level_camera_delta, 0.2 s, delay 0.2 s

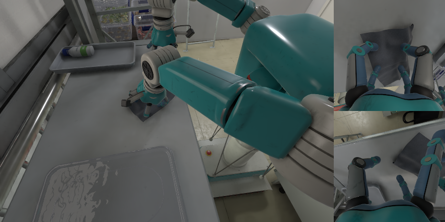R -17 327 528, -1 100 8, -76 4 -65, 54, tips 0 -34 123, 95 0 110, 0 34 123, -96 0 108. L -72 385 363, -27 90 34, -96 -29 2, 66, tips 0 40 123, 40 0 123, 0 -40 123, -40 0 123. Camera 1328, -1 77 64, 100 2 0

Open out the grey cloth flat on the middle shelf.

R495500491493473498500t500500500i502500498m500500500r500500500 L500501500500500500499t500501500i503500500m500500500r500500500
